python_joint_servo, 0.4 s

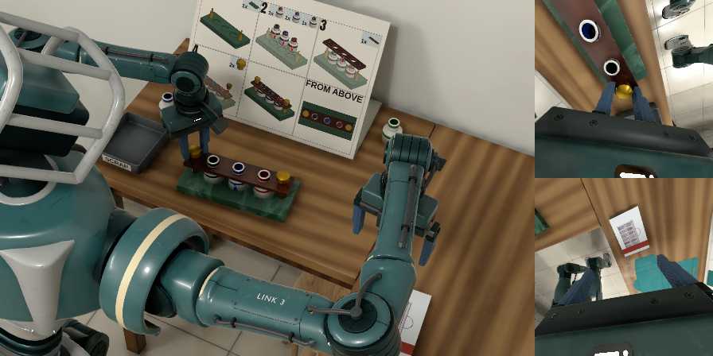R joints -1 105 9 107 106 -93 19, 361 -448 242, 0 0 -100, 0 -100 0, 110. L joints 81 17 -88 87 82 -89 -51, 472 28 87, 0 0 -100, -86 50 0, 31. Torso joints 355. Base. Camera -505 -719 1412, 56 33 -76, 53 -85 2
right.servo_j([-0.026, 1.826, 0.160, 1.873, 1.854, -1.618, 0.333])
right.gripper.move(0.110)
left.servo_j([1.415, 0.302, -1.535, 1.518, 1.423, -1.552, -0.884])
left.gripper.move(0.031)
torso.move(0.355)
base.move(0.000, 0.000, 0.000)

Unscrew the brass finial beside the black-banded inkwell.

left.gripper.move(0.021)
